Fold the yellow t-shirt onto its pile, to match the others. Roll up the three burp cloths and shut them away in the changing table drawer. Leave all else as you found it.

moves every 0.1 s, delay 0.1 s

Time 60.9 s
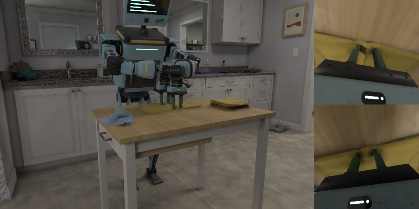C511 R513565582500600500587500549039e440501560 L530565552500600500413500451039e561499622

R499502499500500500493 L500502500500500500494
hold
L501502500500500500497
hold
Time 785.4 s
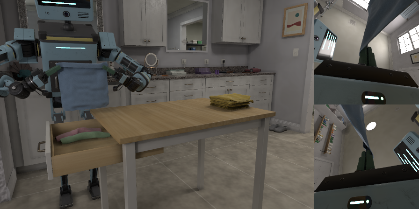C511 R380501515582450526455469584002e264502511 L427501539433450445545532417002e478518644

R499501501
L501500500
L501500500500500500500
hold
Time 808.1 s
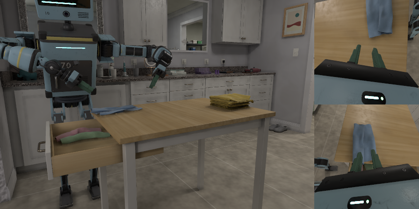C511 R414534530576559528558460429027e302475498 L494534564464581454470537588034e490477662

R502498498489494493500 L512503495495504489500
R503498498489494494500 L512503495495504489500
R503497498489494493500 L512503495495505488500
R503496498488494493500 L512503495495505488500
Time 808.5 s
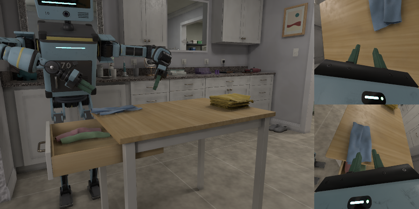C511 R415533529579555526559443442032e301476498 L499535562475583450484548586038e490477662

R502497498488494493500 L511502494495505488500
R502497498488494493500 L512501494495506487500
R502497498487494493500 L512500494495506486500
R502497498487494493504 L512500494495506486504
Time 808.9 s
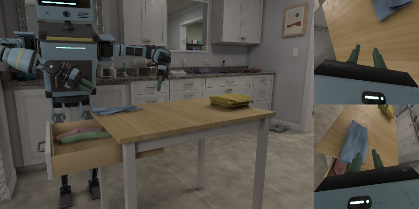C511 R416532528583551523556428460032e300479498 L504536560487583445502555583038e489477663

R502497499487494492500 L512500495495506486500
R502496499486493492500 L513500494495506486500
R502496499486493492500 L513499494496507486500
R503496499486493492500 L512498494496507485500
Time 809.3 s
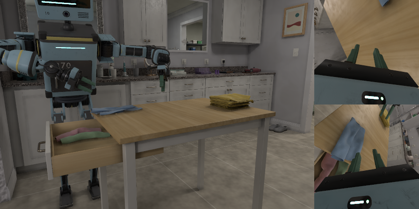C511 R417530528586546522550415482036e298482498 L510536557499580440522558578042e489478663

R502497500485493492500 L512497494495508484500
R502495500485493492500 L511497494496508484504
R501495500485493493500 L511496494496507485500
R501496500485493493505 L510495493496508485500e500497500
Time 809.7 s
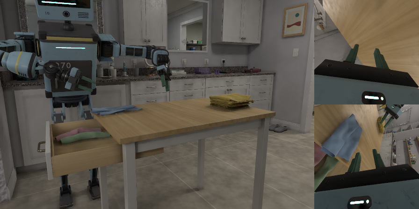C511 R418528528589540522540408508036e297484498 L515534554510575435545555571046e489478663

R502497501485494492500 L510495494496508484500e500496500
R502496501485494492500 L509494493496508484500
R501497501485493492500 L508495494497508484500
R501496501485493492500 L507493493497508484500
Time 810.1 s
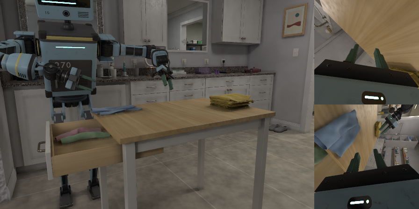C511 R418526528591534522526409532041e296487499 L519532552519568429566545561046e489477663

R500497501485494493500 L507493494497508484500
R500496501485494493500 L506492494497508484505
R501496501485494493500 L505492494497508484500
R501496501485494492504 L505493494498508484500
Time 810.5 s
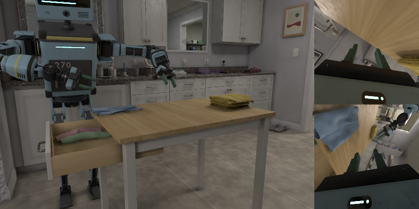C511 R419525529593529524512417554041e295489500 L521529549526560424582529550051e489477663

R500497502485494492500 L504493494498508484500
R500498502485494493500 L503492493498508484500
R500497502485494493500 L502491494498509484500
R500497503485494493500 L501492494498509484500
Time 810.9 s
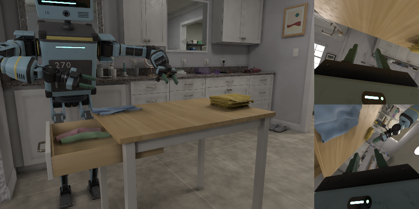C511 R419524530593524526497431573045e294491500 L523525546529551419592508538051e489478663

R500497503485494493500 L501492495498508484500
R499498503485494493500 L499492494498508484505
R499498503485494493500 L499491494498508484500
R499498502485494493504 L498492494498508484500
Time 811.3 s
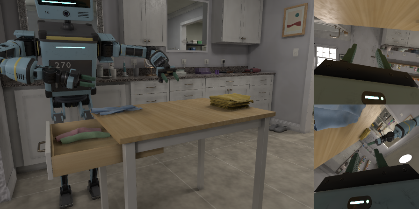C511 R418523531593520530483451585045e294492501 L523522543530541414595486526056e489478663

R499498503484494493500 L498492495498508484500
R499499503485495493500 L497492495499508484500
R499499503485494492500 L497492495499509483500
R499499503485494493500 L496493495498509484500
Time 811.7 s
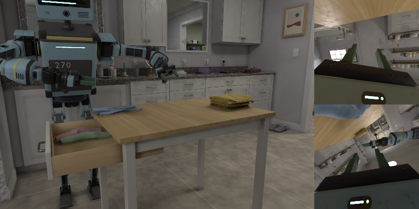C511 R418522532593517534471474592049e293494501 L522518541528533410591462515056e489480663

R499499503485495493500 L495493495498508484500
R499499504485495493500e499508501 L494493496499508484505
R498500504485494493500 L493493496499508484500
R498499503486495494500 L493494496498508485500
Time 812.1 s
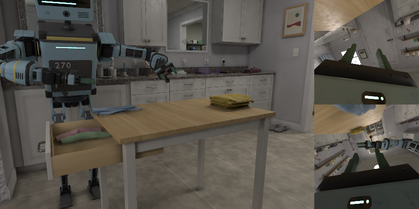C511 R417522534591515538461502592049e293497502 L518515539523524406579439503061e489483664

R500499501491497496500 L496496498499505490497
R500500501
hold
hold
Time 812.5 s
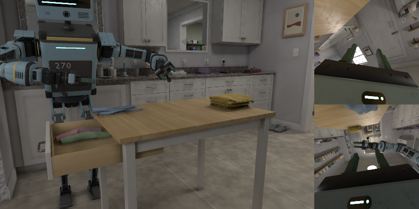C511 R417522534591515539459508591049e292497502 L518514539521522405575434501058e488484664

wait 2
R500500501493497497505 L496497498499503493500
R499500502487495494503 L492495497498507486505
R498501504485494493500 L491496497498509484500
R498501504485495493500 L491495497499508484500
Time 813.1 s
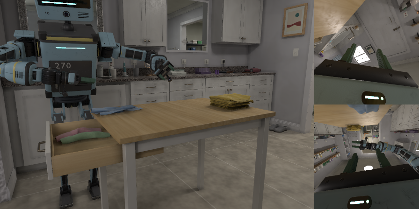C511 R417522535590515542456522587052e292498502 L516513538517518403566425498063e487488665

R498501503485495493500 L490495497499508484500
R498502503485494493500 L489496498498509484500
R498502503485494493500 L489498499498509484500
R498502503485495493503 L489498499498508484500
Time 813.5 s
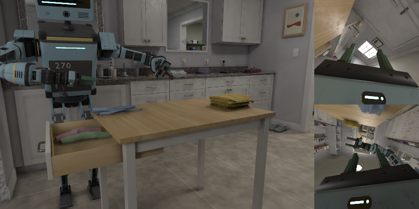C511 R416522536588515546453546575052e292500503 L511511537508513401545411492063e486493665

R497502503485495493500 L488498499498508484500e495515500
R497502502485494493500 L487499499498509484505
R498502502484494493500 L487500500498509484500
R498503503485494493500 L487501501498508484500
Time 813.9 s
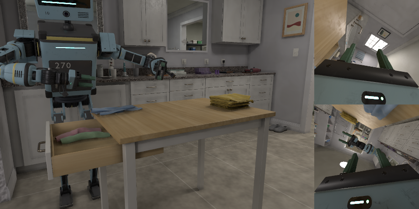C511 R414523537585516550453567558055e292501503 L506511537498510401520403490068e484499665

R497503503485494493500 L487501501498508484500
R497503502485494493503 L487501501498509484500
R498504502485495494500 L487502501498509485500
R498504502485494494500 L487502502498509485500
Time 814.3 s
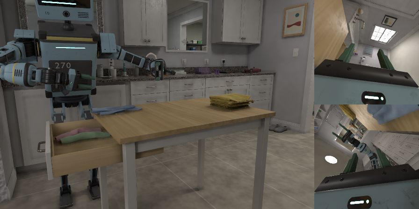C511 R413524538583519553457583536058e292501503 L500511537488509401494401492068e483503665

R497504502485494493500 L487503503498510484500
R497505501485494493500 L486505503498510484505
R497505502485494493500 L486505504498509485500
R498504501484494493503 L487505504498509485500
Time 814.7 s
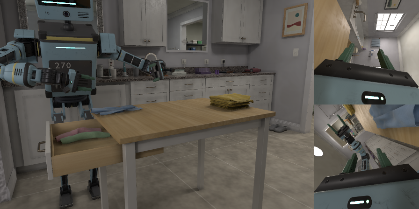C511 R412527539580523556464593512058e292502504 L494513538476511404470405497073e481506664

R497505502484494494500 L487506505498510485500
R498505501485494494500 L487506505498510485500
R498505500485494494500 L487507506498510485500
R498506500485493494500 L487508506497511485500
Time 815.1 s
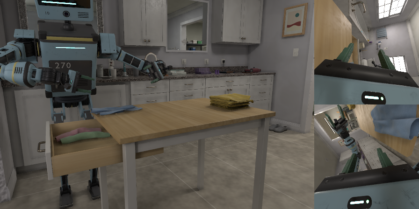C511 R411529540577528557474596487061e293502504 L488515540465515408449414505073e481507664

R497506501484493494500 L487509507497511485500
R497506500484494494504 L488509507498511485505
R497506500485494494500 L488509508498511486500
R497507500485493494505 L489510508498511486500
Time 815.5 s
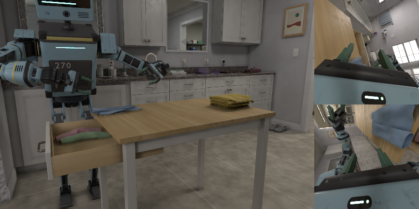C511 R410531540575535557486592462061e293502503 L483519543454521414432429518078e480509663

R498507499485493494500 L489510508498511486500
R498506498485493494506 L490510509497511486500
R498506498485493495500 L491511509498511487500
R498506498485494495500 L492511509498511488500
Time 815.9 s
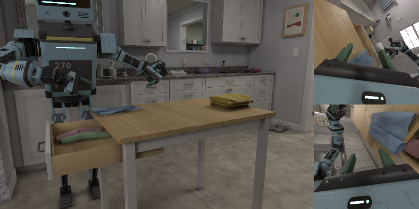C511 R409534539572541556499581442067e293501503 L478524547446529421423445533078e480509663

R498507499486494495500 L492511510498511488500
R498507498486494495500 L493512510498511488504
R498506498486494496500 L493511510498511489500
R498506498487494496506 L494511510499510489500
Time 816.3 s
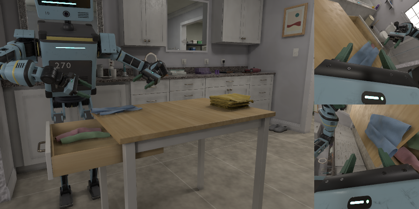C511 R408537538571547553511566426067e293500503 L475529551439537430421460547082e481509662

R498506497487494496500 L495511511499510490500
R498506497487494497500 L495510510499510490500
R498506497488494497500 L496510510499510490500
R499506497488494497500 L497511511499510491500
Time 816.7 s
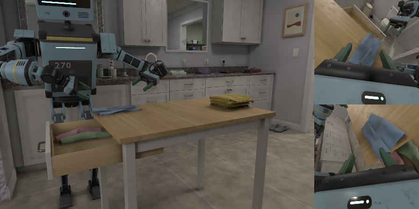C511 R407540537569553549522549416073e294499502 L472533556436546438424474560082e481508662

R499506497488494497500 L497511511499510491500
R499505497488494497500 L497510510499510491504
R498506497489495497500 L498509510499510492500
R498506497489495497500 L499510511499510492500
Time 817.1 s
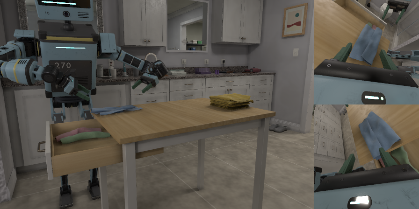C511 R407542536567559545532532411073e294498502 L471538560434554448431485571086e481507662

R499505496489495497500 L499510511499510492500
R499505496489495498500 L499510510499510493500
R499505497489494498500 L500509510500509493500
R499505496489494498505 L501509511500509493500
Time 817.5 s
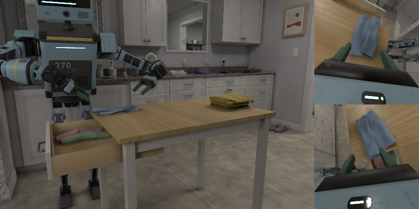C511 R406545534566563540540515410073e295497502 L471542565433561457442493581086e482507662

R498505496489495498500 L501509511500510493500
R498505496490495498496 L501508510500509494500
R499503497494497499500e501495498 L501505506500505496500
hold
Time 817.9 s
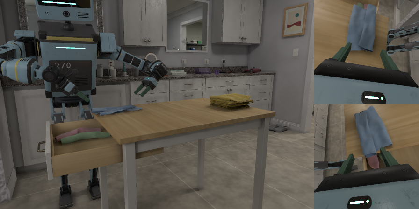C511 R406547532565567536548500412074e295495501 L471546569434567465452498588086e482506662

hold
hold
hold
hold
R503503502 L497503498
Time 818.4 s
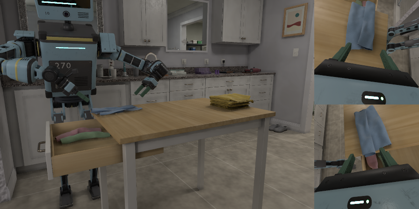C511 R406547532565567536548500412074e295495501 L471546570435568466453499588086e482506662

R505506503 L494506497
R507509504 L491509496
R508509504 L490510496
R509510505 L490510495
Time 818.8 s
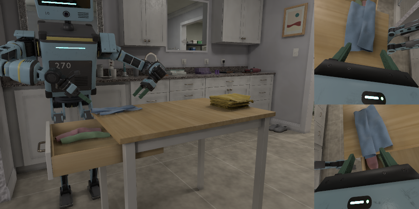C511 R408550534565567536548500412074e298497501 L468550568435568466453498588086e481508661

R509510505 L490511495
R508511504 L491511496
R508510504 L492511496
R507510504 L492511495
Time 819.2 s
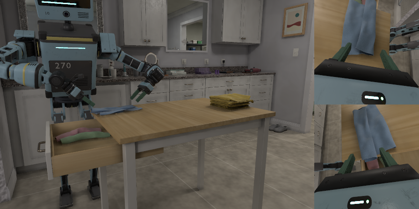C511 R412555536565567536548500412074e303500503 L464554566435568466453498588086e480511659

R507510504 L493511496
R506510503 L494510497
R506510503 L494509497
R505509503 L495509497
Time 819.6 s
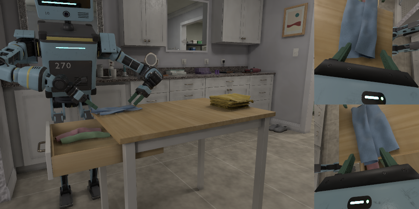C511 R415559538565567536548500412074e306503504 L461559564434567466453498588086e479514658

R505508502 L496508498
R504507501 L496507498
R503506501 L497506499
R502504501 L498504499
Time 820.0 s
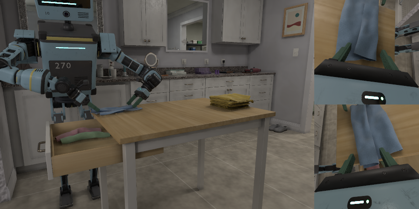C511 R417562538565567536548500412074e308505505 L459562563435567466453498588086e478516657

R501503501 L499503499
hold
R500501500
R500500500500500500491 L500500500500500500489
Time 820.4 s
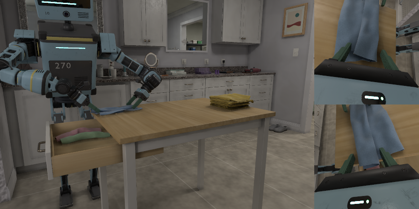C511 R417563539565567536548500412074e308505505 L459563563435567466453498588086e478517657

hold
R500500500
hold
R500500500500500500492 L500500500500500500491
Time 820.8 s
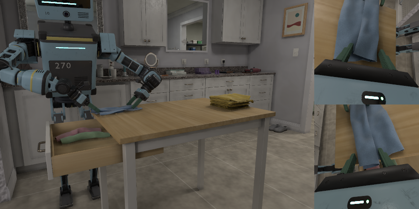C511 R417563539565567536548500412065e308505505 L459563563434567466453498588075e477517657

hold
R500500500500500500492 L500500500500500500490
hold
hold
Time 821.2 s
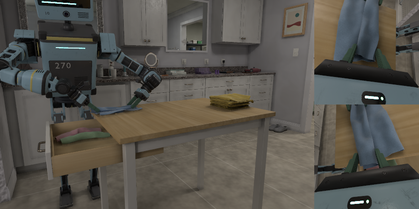C511 R417563539565567536548500412049e308505505 L459563563434567466453498588056e477517657

hold
R500500500500500500492 L500500500500500500490
hold
hold
hold
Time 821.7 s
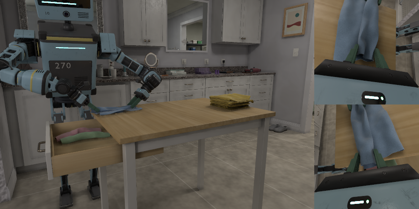C511 R417563539565567536548500412041e308505505 L459563563434567466453498588046e477517657

R500500500500500500492 L500500500500500500490
hold
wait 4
L500500500500500500504
hold
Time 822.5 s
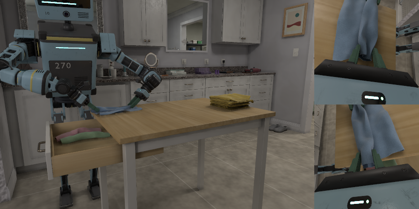C511 R417563539565567536548500412033e308505505 L459563563434567466453498588036e477517657

hold
L500500500500500500497
hold
hold
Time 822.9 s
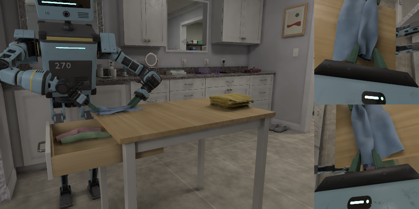C511 R417563539565567536548500412033e308505505 L459563563434567466453498588037e477517657

hold
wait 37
R500500500500500500491 L500500500500500500490
hold
hold
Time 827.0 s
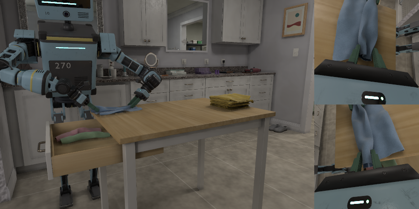C511 R417563539565567536548500412024e308505505 L459563563434567466453498588027e477517657

hold
R500500500500500500492 L500500500500500500490
L500500500500500500490
hold
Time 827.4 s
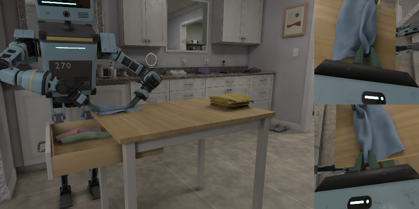C511 R417563539565567536548500412016e308505505 L459563563434567466453498588017e477517657

hold
R500500500500500500493 L500500500500500500492
hold
hold
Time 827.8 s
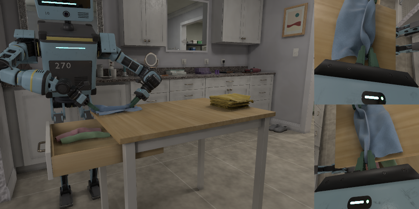C511 R417563539565567536548500412008e308505505 L459563563434567466453498588010e477517657

hold
R500500500500500500495 L500500500500500500495
L500500500500500500495
hold
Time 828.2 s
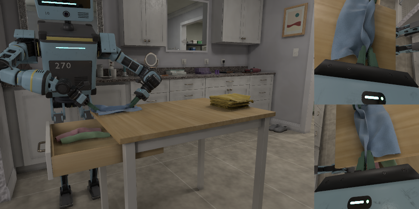C511 R417563539565567536548500412004e308505505 L459563563434567466453498588007e477517657

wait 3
R499498499 L501497500
R499495499 L501494499
R500492499 L501492497
R500490498 L500491497
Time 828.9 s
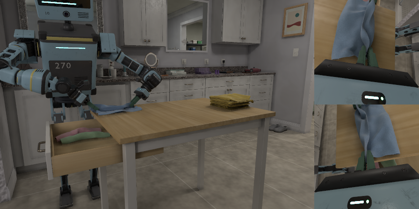C511 R417561539565567536548500412004e308504505 L459561563434567466452498588007e478516656

R500488497 L500490497
R499488497e499490496 L500488497
R499488497 L501487496
R500487496 L501487495
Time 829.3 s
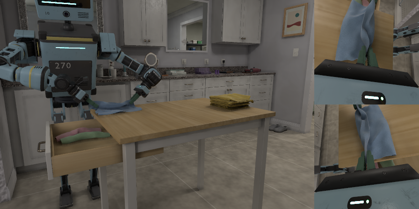C511 R417556537565567535548500412004e307501503 L459556561434567466452498588007e479515655

R499485495 L500485495
R498484495500500499500 L499483494500500501500
R498481493501500499500 L499482492500500502500
R497479491502500499500 L499480490
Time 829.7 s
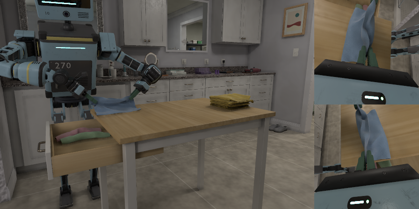C511 R416549535566566536548500412004e306497502 L459549558433566466452498588007e480514653

R497477490502500499500 L498478489500500502500
R496476489502500499500 L497477488500500502500
R495475488502500499500 L497476487501500502500
R495475488503500500500 L497475487501500502500
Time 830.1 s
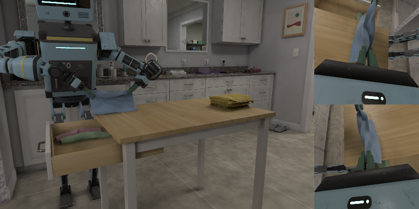C511 R415538530567564538548502412004e302494501 L458539553432565466452496588007e481513647

R495474487503500500500 L497474487501500502500
R494475488502500500500 L496475488501500502500
R494476488502500500500 L495476488501500503500
R494476488503500499500 L496476488501500503500
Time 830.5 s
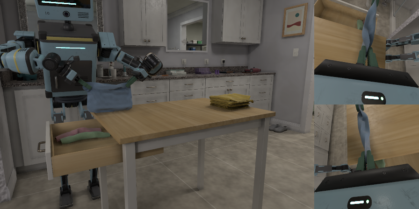C511 R412527525567562540548505412004e299490500 L456527547429562467452493588007e482511640

R494477488503500499500e493491498 L496477489501500502500
R493478487503500499500e493490498 L495478489501500502500
R493478487503500500500 L495479489501500503500
R492478487503500500500 L495478488502500503500
